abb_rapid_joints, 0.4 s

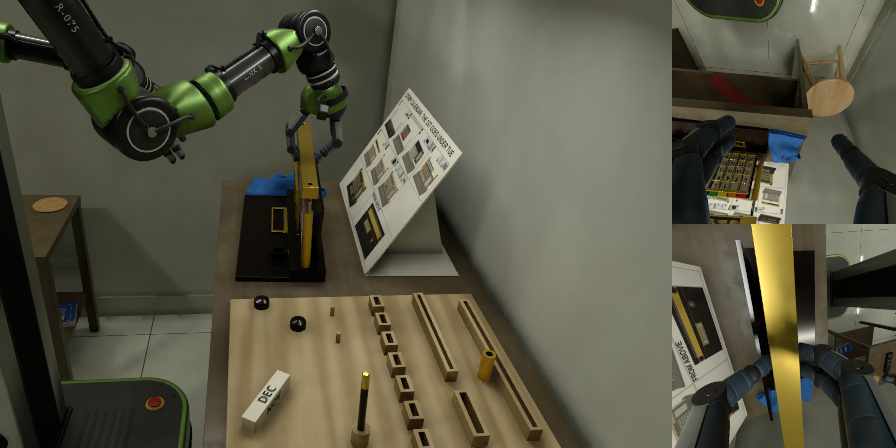R joints -34 21 94 -15 -92 -146, 510 58 998, -23 3 -97, -97 5 23, 22, tips 0 -19 145, 12 20 146, -12 20 146. L joints 1 -55 135 -46 -60 -64, 233 290 921, 48 -1 -88, 1 100 -1, 105, tips 0 62 146, 12 -60 147, -12 -61 147. Torso joints 717. Base. Camera 386 -996 1423, 16 86 -48, 99 -14 7
T_ROB_R: MoveAbsJ [-33.9,20.6,94.4,-15.2,-92.4,-146.2], vmax, fine, tool0;
T_ROB_R: g_MoveTo 22.4;
T_ROB_R: Set_thumb [0.0,-19.5,144.9];
T_ROB_R: Set_index [11.5,20.0,146.3];
T_ROB_R: Set_middle [-11.5,20.1,146.4];
T_ROB_L: MoveAbsJ [0.9,-55.1,135.4,-46.0,-60.5,-64.5], vmax, fine, tool0;
T_ROB_L: g_MoveTo 104.8;
T_ROB_L: Set_thumb [0.0,61.6,145.6];
T_ROB_L: Set_index [11.5,-60.2,146.6];
T_ROB_L: Set_middle [-11.5,-60.6,146.6];
Set_torso [717.0];
Set_base [0.0,0.0,0.0];

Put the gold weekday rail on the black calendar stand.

T_ROB_R: MoveAbsJ [-34.3,19.5,94.9,-16.0,-90.6,-145.6], vmax, fine, tool0;
T_ROB_R: g_MoveTo 7.7;
T_ROB_R: Set_thumb [0.0,0.8,136.8];
T_ROB_R: Set_index [11.5,2.4,139.6];
T_ROB_R: Set_middle [-11.5,2.5,139.7];
T_ROB_L: Set_thumb [0.0,61.7,145.9];
T_ROB_L: Set_index [11.5,-60.5,146.5];
T_ROB_L: Set_middle [-11.5,-60.4,146.4];
Set_base [0.0,0.1,0.0];
